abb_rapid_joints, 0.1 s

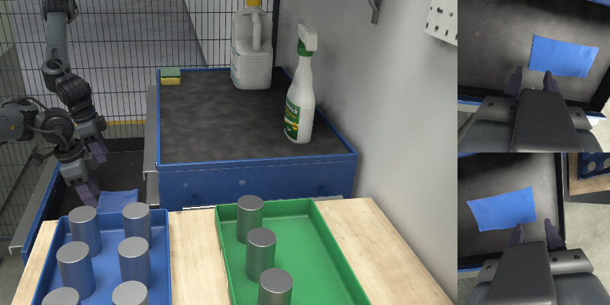R joints -21 20 -67 102 53 -58 16, 139 -60 817, 25 0 -97, 0 -100 0, 45. L joints -6 45 -82 111 33 -61 55, 139 161 817, 26 0 -97, 0 -100 0, 45. Torso joints 608. Camera 337 -972 1430, 14 87 -48, 99 -15 2
T_ROB_R: MoveAbsJ [-21.3,19.7,-66.5,102.1,53.5,-57.7,16.5], vmax, fine, tool0;
T_ROB_R: g_MoveTo 44.6;
T_ROB_L: MoveAbsJ [-6.2,44.6,-82.0,111.0,32.6,-60.5,55.2], vmax, fine, tool0;
T_ROB_L: g_MoveTo 44.9;
Set_torso [608.4];

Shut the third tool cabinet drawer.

T_ROB_R: MoveAbsJ [-21.4,19.9,-67.5,102.8,55.7,-57.9,15.1], vmax, fine, tool0;
T_ROB_L: MoveAbsJ [-6.1,45.0,-83.1,111.8,34.8,-60.9,54.0], vmax, fine, tool0;
